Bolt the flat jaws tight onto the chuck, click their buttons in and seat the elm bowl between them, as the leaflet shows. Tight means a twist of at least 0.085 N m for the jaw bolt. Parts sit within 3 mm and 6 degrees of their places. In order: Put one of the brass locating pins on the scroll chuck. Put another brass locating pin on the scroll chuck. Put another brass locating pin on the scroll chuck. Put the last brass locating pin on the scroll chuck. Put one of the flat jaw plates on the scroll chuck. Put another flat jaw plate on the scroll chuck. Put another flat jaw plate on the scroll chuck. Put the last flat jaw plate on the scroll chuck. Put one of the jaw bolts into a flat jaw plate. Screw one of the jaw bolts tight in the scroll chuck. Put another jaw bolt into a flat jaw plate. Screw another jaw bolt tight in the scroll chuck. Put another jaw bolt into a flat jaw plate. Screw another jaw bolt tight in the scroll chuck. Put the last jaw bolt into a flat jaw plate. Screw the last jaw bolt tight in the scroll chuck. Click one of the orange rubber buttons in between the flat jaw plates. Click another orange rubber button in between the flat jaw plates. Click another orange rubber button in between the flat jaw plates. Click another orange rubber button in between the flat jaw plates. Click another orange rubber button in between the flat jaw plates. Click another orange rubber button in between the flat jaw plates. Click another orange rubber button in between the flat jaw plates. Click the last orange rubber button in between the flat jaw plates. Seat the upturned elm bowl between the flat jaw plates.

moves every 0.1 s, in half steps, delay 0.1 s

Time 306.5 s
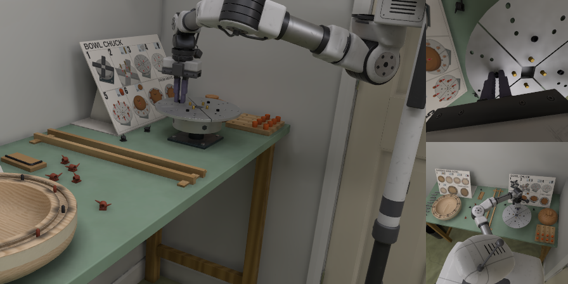C519 R481592603500600497588498452009e516518523

R503500501499626498500e495522496
R502500499499626498500
R502500499499626498500e497520495
R502500499499626498500
R502500499499626498500e498514496
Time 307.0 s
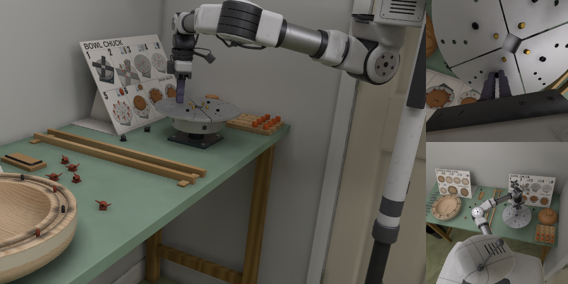C519 R481592603500600497495497400009e515523522

R502500499499626498500
R502500499499626498500e498514496
R502500499499628498500
R501500497499628498500e499510498
R501500497499626498500
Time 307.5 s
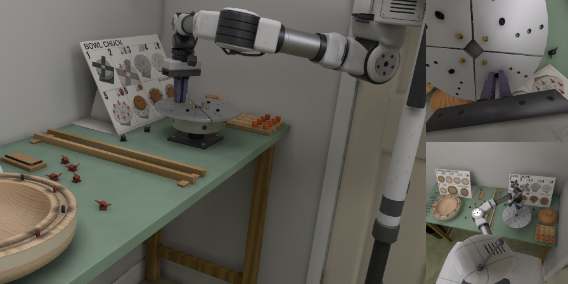C519 R481592604501600497408499461009e515527522

R501500497500626500500e499510498
R501500497500626500500
R501500497498626501500e499510498
R501500497498626501500
R501500497499626498500e499510498
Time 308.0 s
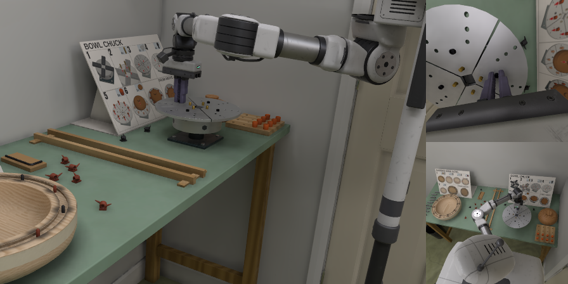C519 R482592604500600497425502566009e514531521

R501500497499626498500
R501500497499626498500e500504500
R499500498500626500500
R499500498500626500500e500504500
R499500498500626500500
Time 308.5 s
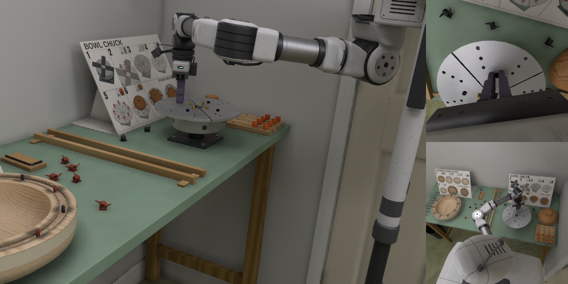C519 R482593603501600497526502597009e514533521

R499500498498626501500e500504500
R499498498500618500500
R499498498500578500500
R500498500500532500500
hold
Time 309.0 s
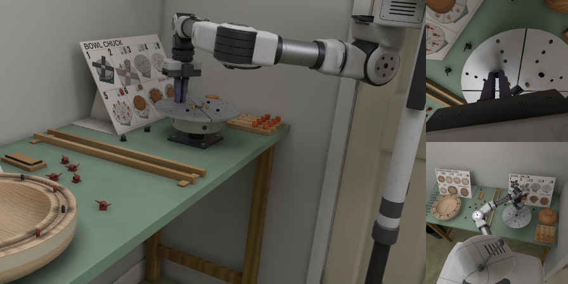C519 R482593603500600497587501550009e514535521

hold
R500492500
R500486500
R500484500
hold
hold
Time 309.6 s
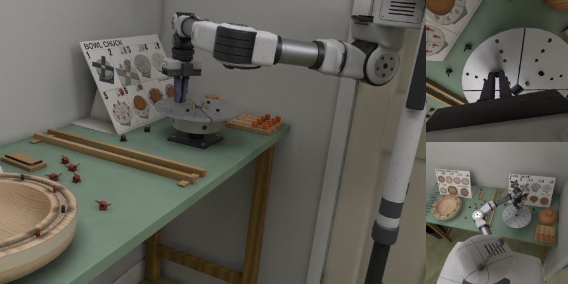C519 R481592603500600497587501550010e514535521

hold
R502490499500500500515
R502490499500500500506
hold
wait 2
R499502498
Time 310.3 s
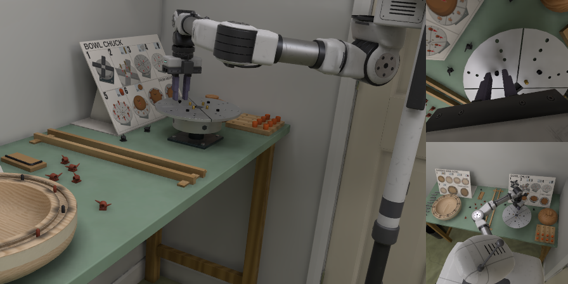C519 R482590603500600497587501550015e514534521

R499506498500492500500
R500504500500450500500e500492500
R502500499500406500500
R500500500500380500500e501486502
R500504500500374500500
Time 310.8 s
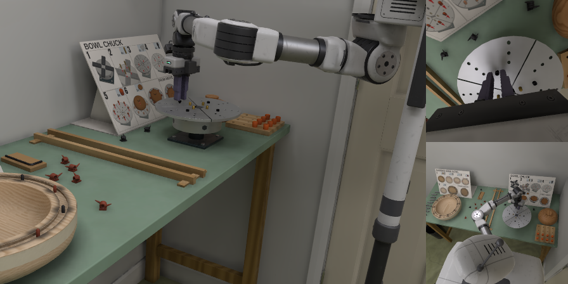C519 R482591603500600497548502588015e514533521

R498502501500372500500e501488502
R500500500500374500500
R500500500501374502500e502486499
R500502500501374502500
R500502500500374500500e501488502
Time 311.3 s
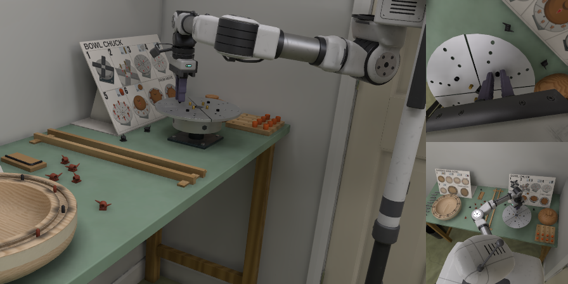C519 R481591603500600497442502582015e515530521

R500502500500374500500
R500500500500372500500e500486504
R500502500500372500500
R500502500500374500500e503482501
R501502502500374500500
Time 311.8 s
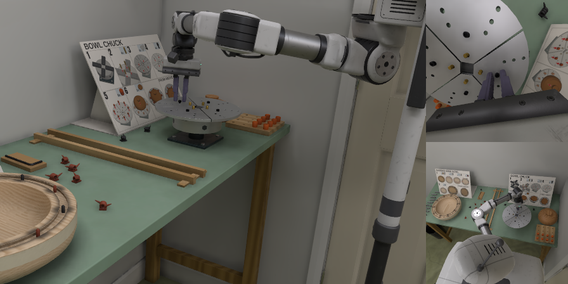C519 R481592603501600497401500484015e515527521

R500500500501374502500e502482504
R500500500501374502500
R500500500500374500500e502484504
R500502500500374500500e503480505
R500502500500374500500
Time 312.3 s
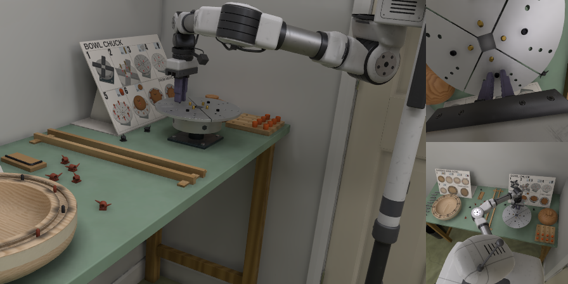C519 R481592603500600497471497404015e515523522

R500500500501374502500e504480503
R500502500501372502500
R500502500501372502500e505478504
R500502500502374499500
R500500500502374499500e506474506
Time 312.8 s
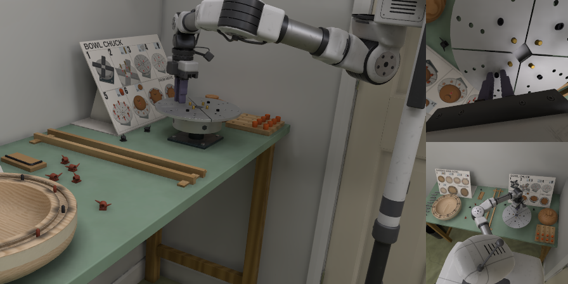C519 R482592603500600497574498433015e516518523

R500500500501374502500
R501500502501382502500e506472508
R501502502500424500500
R500500500500468500500
hold
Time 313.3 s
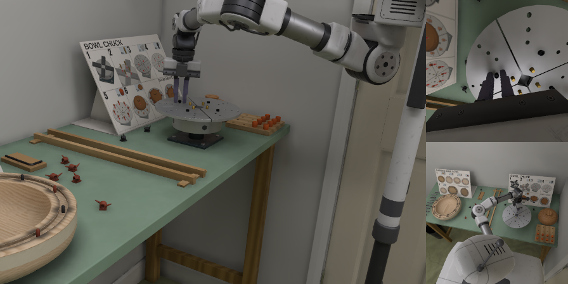C519 R482593603500600497600500505015e517513525

hold
R500500500500502500485
hold
hold
hold
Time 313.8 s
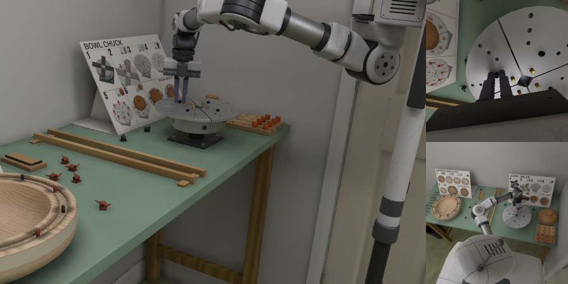C519 R481593603500600497600500505009e517513525

R500500500500508500500
R502500499500550500500
R502500499499594498500e495522491
R502500499499620498500e494522494
R502500499499626498500
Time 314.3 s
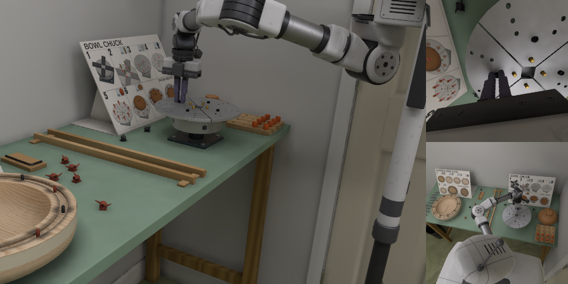C519 R481593603500600497588499452009e516517524

R502500499499626498500e496522493
R502500499499626498500
R502500499499626498500e496518497
R502500499499626498500
R502500499497626499500e498514496
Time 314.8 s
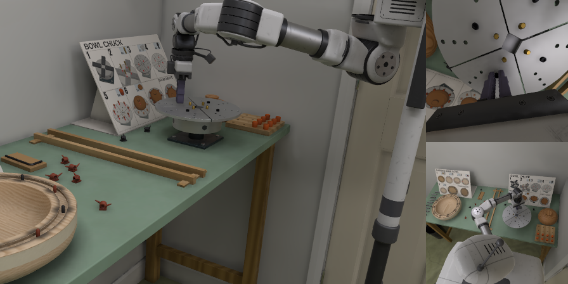C519 R481593603500600498495498400009e515522522

R502500499497628499500
R501500497497628499500e497516499
R501500497499626498500
R501500497499626498500e498516496
R501500497499626498500
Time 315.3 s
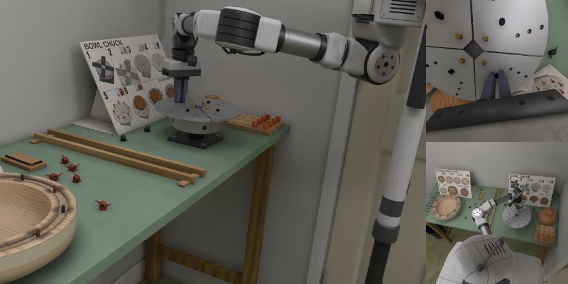C519 R481593604500600497408499461009e515527521

R501500497499626498500e499510498
R501500497499626498500
R501500497498626501500e499510498
R501498497498626501500e499510498
R501498497500626500500e499508498
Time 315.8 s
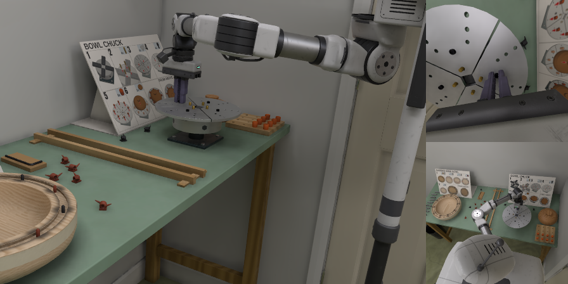C519 R481593604500600497424502565009e514530521

R501498497499626498500
R501498497499626498500e500504500
R501498497497626499500
R501498497498628501500e500504500
R501498497500628500500
